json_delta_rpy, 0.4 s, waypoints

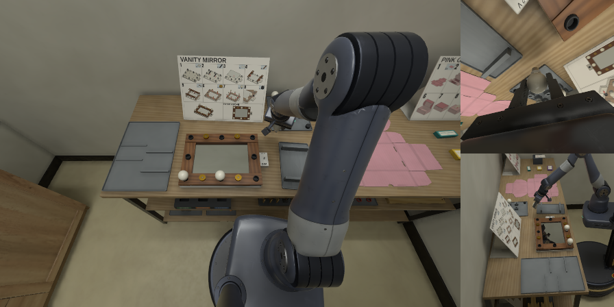R 558 64 916, 40 -10 -91, 26 97 0, 38. Base. Camera 9 167 1515, 52 10 -85, 20 -98 0

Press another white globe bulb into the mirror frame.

{"arm": {"position": {"x": -149.2, "y": 36.0, "z": -1.5}, "rotation": {"roll": -0.3, "pitch": 0.2, "yaw": -9.5}, "grip": 0.01}, "base": {"forward": 0.1, "left": -0.2, "turn_left": 0.0}}
